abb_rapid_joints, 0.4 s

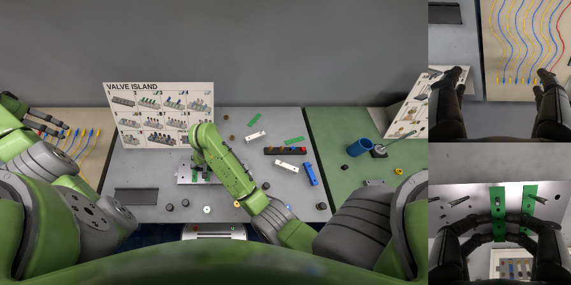R joints -39 -21 53 78 125 142 74, 357 31 45, 0 0 -100, 0 100 0, 16, tips 18 -17 130, 18 15 130, -18 16 130, -18 -17 130. L joints 50 14 83 18 67 -156 -73, 402 576 252, 0 0 -100, 0 100 0, 126, tips 18 74 147, 18 -74 147, -18 -74 147, -18 74 147. Torso joints 773. Base. Head 0 62. Camera 97 3 750, 47 0 -88, 0 -100 0
T_ROB_R: MoveAbsJ [-39.5,-21.4,53.4,77.6,124.9,141.6,74.5], vmax, fine, tool0;
T_ROB_R: g_MoveTo 16.5;
T_ROB_R: Set_thumb [18.4,-17.5,130.1];
T_ROB_R: Set_index [18.4,15.0,130.1];
T_ROB_R: Set_middle [-18.4,15.6,130.2];
T_ROB_R: Set_ring [-18.4,-16.8,130.3];
T_ROB_L: MoveAbsJ [49.6,14.4,83.3,18.2,66.9,-156.0,-72.7], vmax, fine, tool0;
T_ROB_L: g_MoveTo 126.1;
T_ROB_L: Set_thumb [18.4,74.0,146.6];
T_ROB_L: Set_index [18.4,-74.1,146.5];
T_ROB_L: Set_middle [-18.4,-74.1,146.5];
T_ROB_L: Set_ring [-18.4,74.1,146.5];
Set_torso [772.7];
Set_base [0.0,0.0,0.0];
Set_head [0.0,62.0];

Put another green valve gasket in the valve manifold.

T_ROB_R: MoveAbsJ [-39.5,-20.8,51.1,78.1,126.6,139.4,76.1], vmax, fine, tool0;
T_ROB_R: g_MoveTo 7.2;
T_ROB_R: Set_thumb [18.4,-13.9,128.9];
T_ROB_R: Set_index [18.4,9.5,128.3];
T_ROB_R: Set_middle [-18.4,10.1,128.5];
T_ROB_R: Set_ring [-18.4,-10.9,127.3];
Set_base [0.1,0.0,0.0];
Set_head [0.0,61.9];
